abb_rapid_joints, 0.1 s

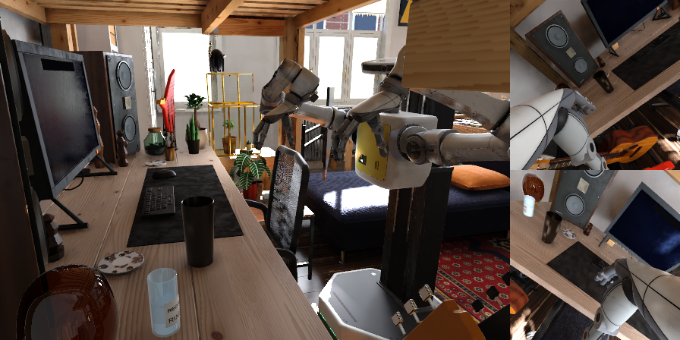R joints 100 26 -52 91 -115 107 -103, 553 99 227, 0 0 -100, 100 0 0, 104, tips 9 -10 133, 25 112 135, 7 113 135, -11 113 131. L joints -9 99 46 121 97 -86 36, 467 487 278, 0 0 -100, -100 0 0, 104, tips 9 10 133, 25 -112 135, 6 -113 135, -11 -113 131. Torso joints 537. Camera 901 1210 456, -23 -94 -26, -97 24 0
T_ROB_R: MoveAbsJ [100.3,26.0,-51.8,90.9,-115.4,107.3,-103.0], vmax, fine, tool0;
T_ROB_R: g_MoveTo 103.7;
T_ROB_R: Set_thumb [8.8,-9.9,133.1];
T_ROB_R: Set_index [24.9,112.2,134.9];
T_ROB_R: Set_middle [6.5,112.7,135.3];
T_ROB_R: Set_ring [-11.4,113.1,131.4];
T_ROB_L: MoveAbsJ [-8.8,99.2,46.0,121.2,96.9,-85.7,35.5], vmax, fine, tool0;
T_ROB_L: g_MoveTo 103.7;
T_ROB_L: Set_thumb [8.8,9.9,133.1];
T_ROB_L: Set_index [24.9,-112.5,134.8];
T_ROB_L: Set_middle [6.5,-112.5,135.3];
T_ROB_L: Set_ring [-11.4,-113.3,131.3];
Set_torso [536.9];

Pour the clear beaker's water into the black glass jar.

T_ROB_R: MoveAbsJ [100.9,26.1,-51.6,90.4,-115.0,107.5,-103.4], vmax, fine, tool0;
T_ROB_L: MoveAbsJ [-9.3,100.0,46.8,120.4,97.7,-85.8,35.3], vmax, fine, tool0;
Set_torso [512.4];
